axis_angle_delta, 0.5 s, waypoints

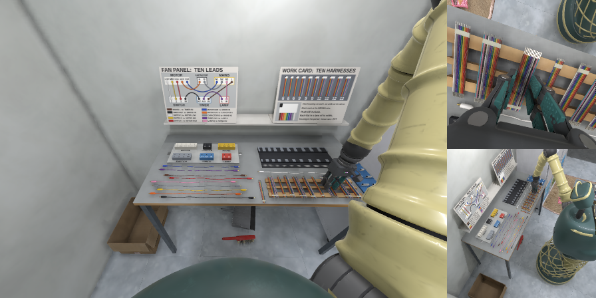R 399 -668 31, -1 1 -100, 31 95 1, 29. Base. Head -18 40. Camera 131 -27 638, 73 -24 -64, -31 -95 0

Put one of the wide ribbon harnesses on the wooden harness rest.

position: 0.0 -0.1 1.1; rotation: -0.32 -0.95 -0.01 0.6; gripper: 3.9
base: 0.0 0.0 0.0
